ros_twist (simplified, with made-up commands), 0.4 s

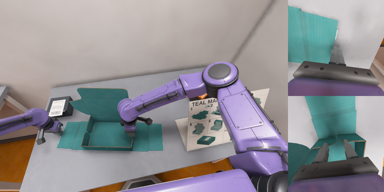R 395 10 90, 1 0 -100, -99 16 -1, 49. L 470 432 13, 1 1 -100, 18 98 1, 0. Base. Head -9 53. Camera 122 -10 740, 60 -10 -80, -16 -99 0

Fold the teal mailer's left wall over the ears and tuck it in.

right_twist: {linear: {x: 0.000, y: 0.000, z: 0.000}, angular: {x: 0.00, y: 0.00, z: 0.00}}
right_gripper: {position: 0.050}
left_twist: {linear: {x: -0.007, y: -0.035, z: 0.100}, angular: {x: -0.24, y: 0.06, z: 0.00}}
left_gripper: {position: 0.000}
cmd_vel: {linear: {x: 0.000, y: 0.000}, angular: {z: 0.000}}
head: {pan: 0.00, tilt: 0.00}
